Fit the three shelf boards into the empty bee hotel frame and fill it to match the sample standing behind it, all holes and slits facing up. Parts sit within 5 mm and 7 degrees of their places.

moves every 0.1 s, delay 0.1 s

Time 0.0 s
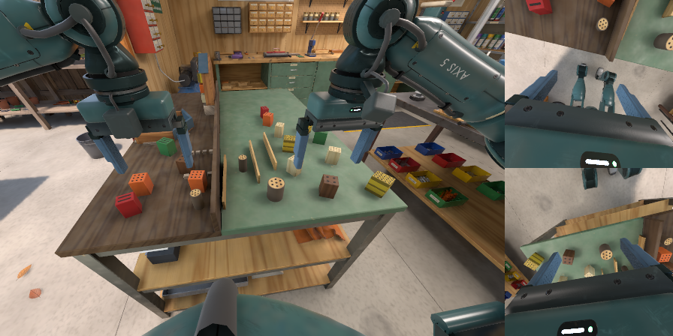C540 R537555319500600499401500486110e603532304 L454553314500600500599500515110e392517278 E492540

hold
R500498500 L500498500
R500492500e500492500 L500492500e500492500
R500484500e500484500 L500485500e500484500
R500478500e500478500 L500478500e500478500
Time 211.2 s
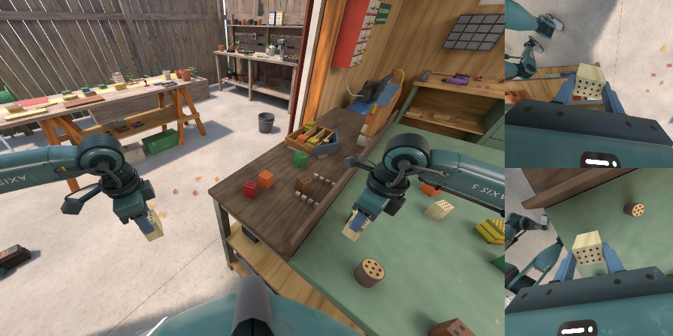C540 R570602315500600500576500565047e627551267 L432602314500600500449500586047e374538267 E500540

B505533581
B506531577
B506529572
B505527568
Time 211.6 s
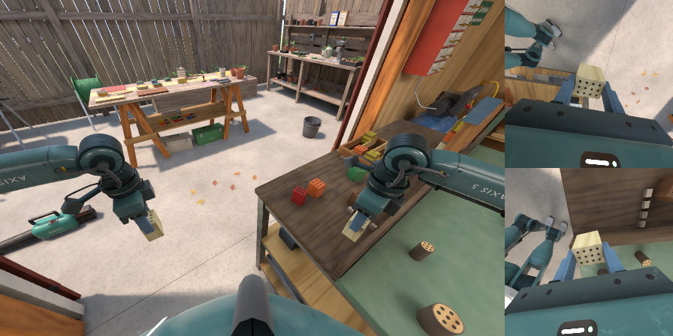C540 R570602315500600500576500565047e627551267 L432602314500600500449500586047e374538267 E500540

B504525563
B504522555
B504519549
B504516541
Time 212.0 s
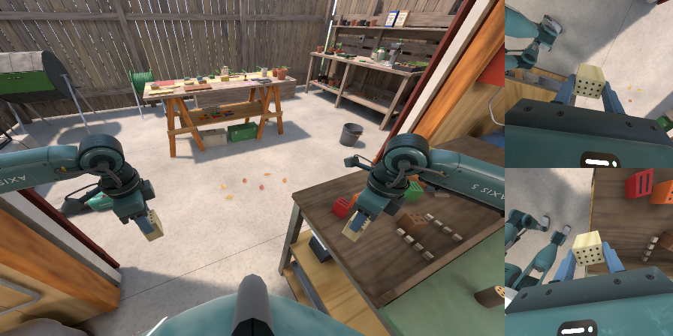C540 R570601315500600500576500565047e628551267 L432602314500600500449500586047e375538268 E500540

B503514534
B502511525
B501507518
B501503509
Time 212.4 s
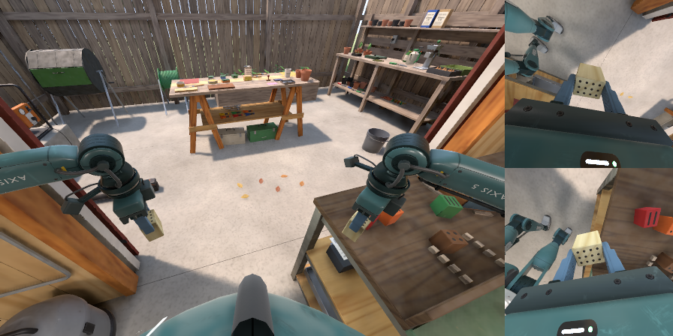C540 R570601315500600500576500565047e628551267 L432602314500600500449500586047e375538268 E500540

B503501504
B510500503
B521500507
B532500512
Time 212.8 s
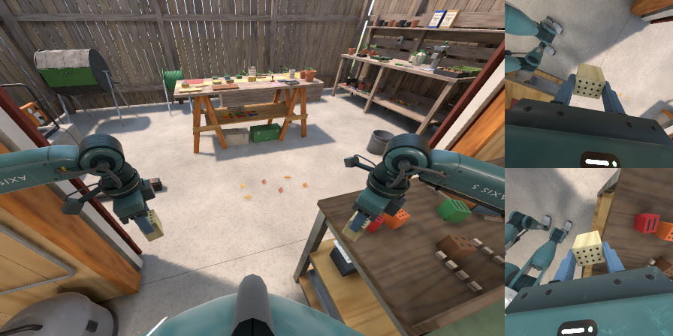C540 R569601315500600501576500565047e627551268 L432601314500600501449499586047e374538268 E500540

B541500516
B549501519
B556501522
B562501524
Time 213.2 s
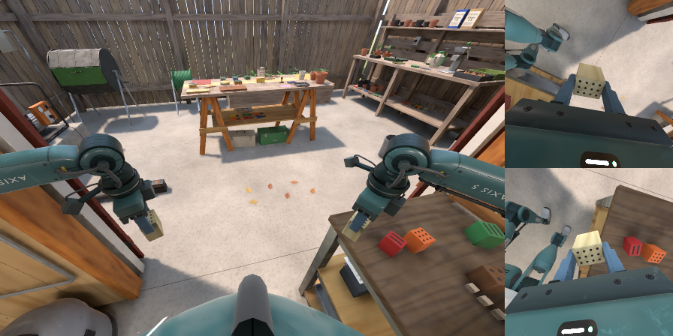C540 R569601315500600500576500565047e627551268 L432601314500600500449500586047e374538268 E500540

B566501526
B570502527
B571502528
B570502528
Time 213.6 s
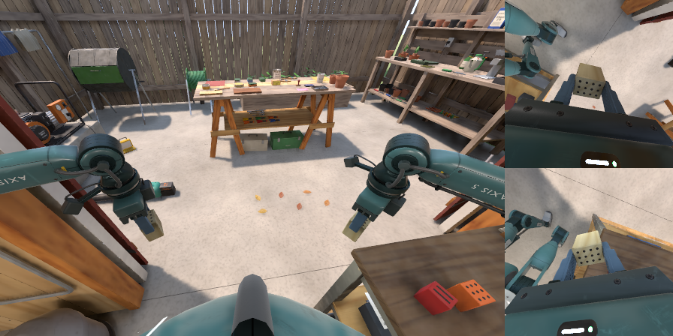C540 R569602315500600500576500565047e627551267 L432602314500600500449500586047e374538268 E500540

B568501527
B565501525
B559501523
B552501520
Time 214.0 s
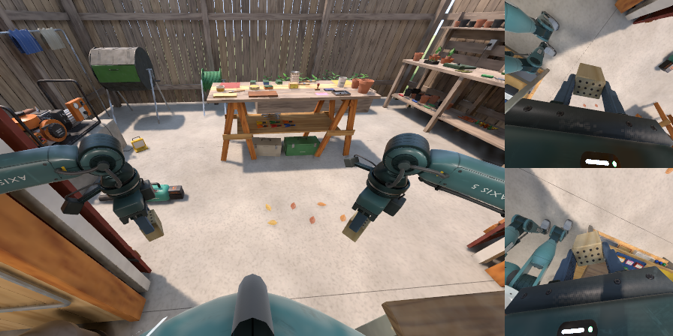C540 R569602315500600500576500565047e627551267 L432602314500600500449500586047e374538267 E500540

B545501517
B537500514
B526500511
B516500507
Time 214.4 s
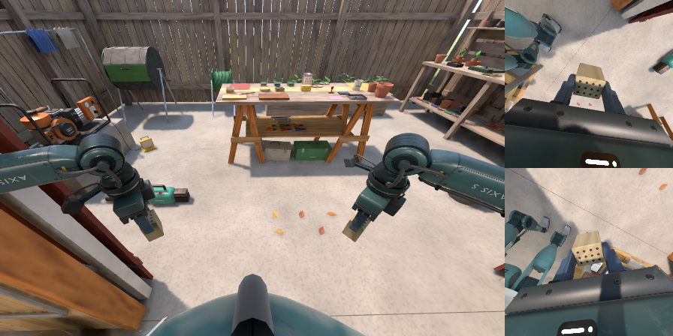C540 R569602315500600500576500565047e627551267 L432602314500600500449500586047e374538267 E500540

B507500502
B503500497
B505501493
B510501489
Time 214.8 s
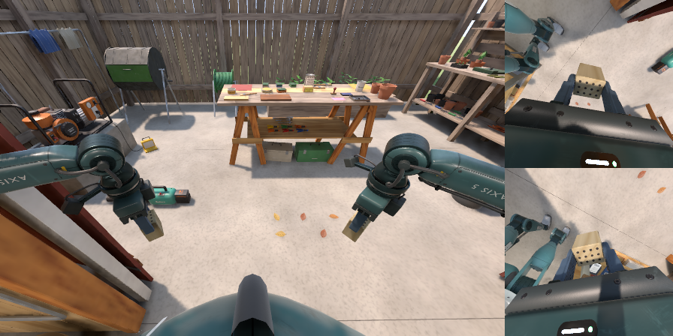C540 R569601315500600500576500565047e627551268 L432601314500600500449500586047e374538268 E500540

B515502485
B519502480
B523503475
B527503470
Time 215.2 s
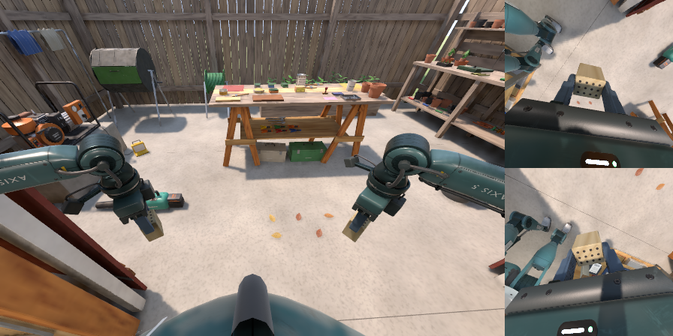C540 R569601315500600500576500565047e627551267 L432602314500600500449500586047e374538268 E500540

B532503466
B535503462
B539504458
B542504454
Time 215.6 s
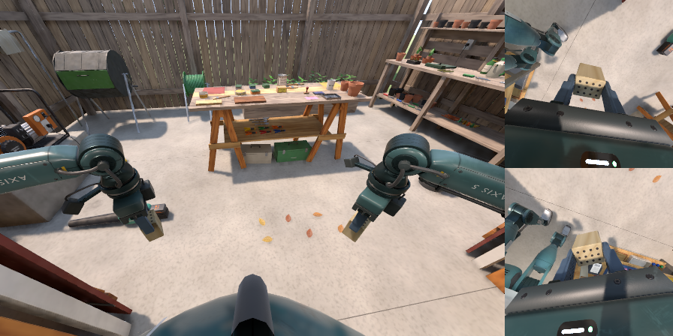C540 R569602315500600500576500565047e627551267 L432602314500600500449500586047e374538268 E500540

B545504451
B549505447
B552505443
B555505439
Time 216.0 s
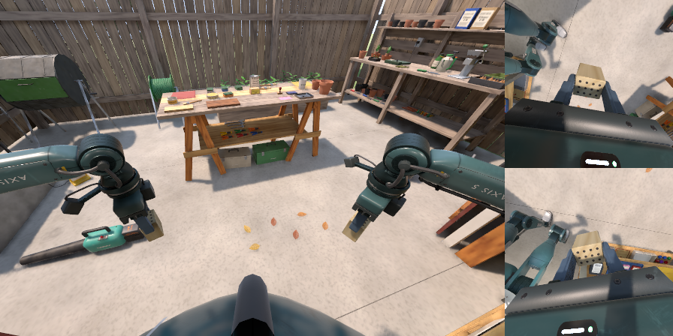C540 R570601315500600500576500565047e627551267 L432602314500600500449500586047e374538268 E500540

B557504437
B561504433
B564505430
B567505427
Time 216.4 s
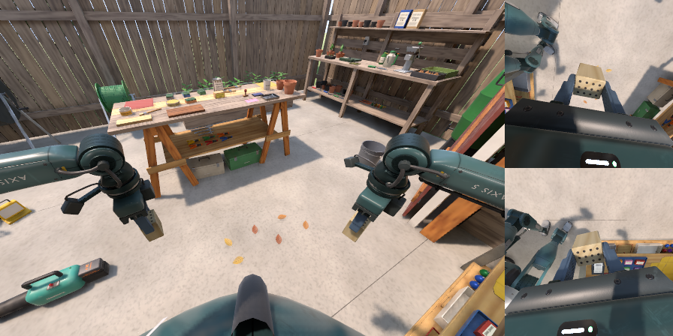C540 R570601315500600500576500565047e627551267 L432602314500600500449500586047e374538268 E500540

B568505426
B569505424
B572505421
B574504420
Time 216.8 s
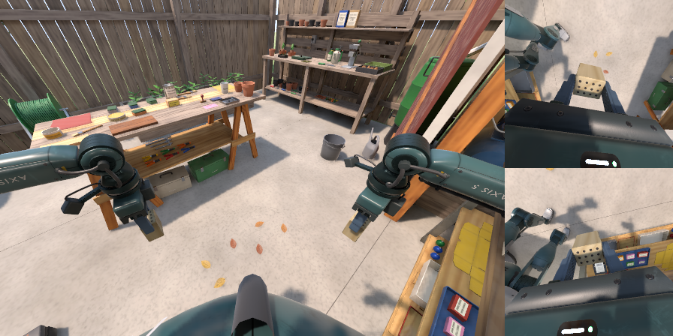C540 R570601315500600500576500565047e628551267 L432602314500600500449500586047e374538268 E500540

B575504419
B575505418
B577505415
B578505414
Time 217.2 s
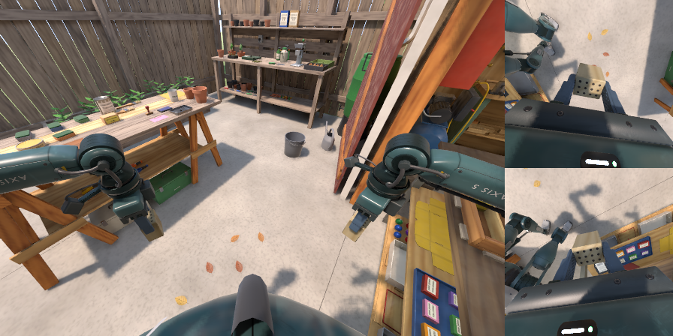C540 R570601315500600500576500565047e628551267 L432602314500600500449500586047e375538268 E500540

B578504415
B579504413
B578505414
B579505414
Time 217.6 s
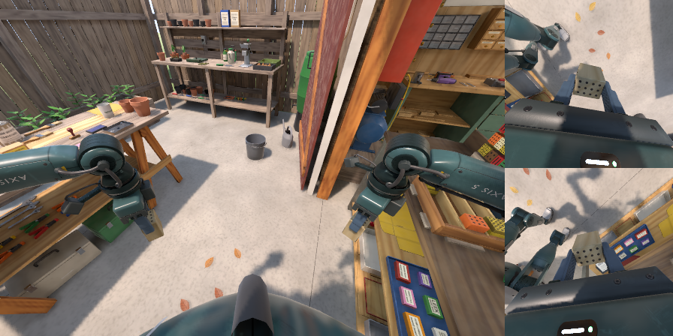C540 R569602315500600500576500565047e627551267 L432602314500600500449500586047e374538268 E500540

B579505414
B578505415
B576505416
B574504419
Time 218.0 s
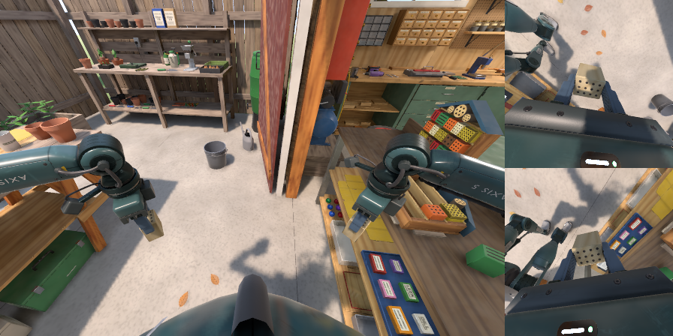C540 R570602315500600500576500565047e628551267 L432602314500600500449500586047e375538267 E500540

B574504418
B573505420
B572505422
B569505426
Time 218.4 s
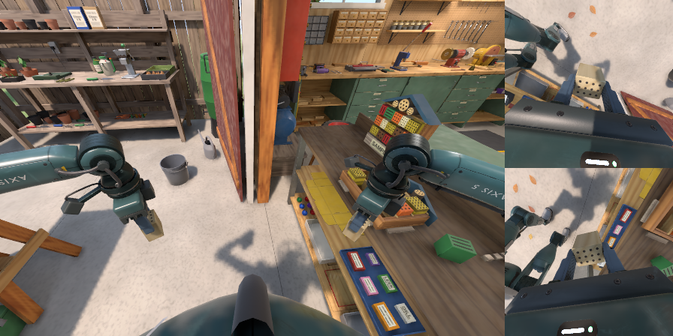C540 R570602315500600500576500565047e628551267 L432602314500600500449500586047e375538267 E500540

B567505427
B563505430
B562505432
B558504436
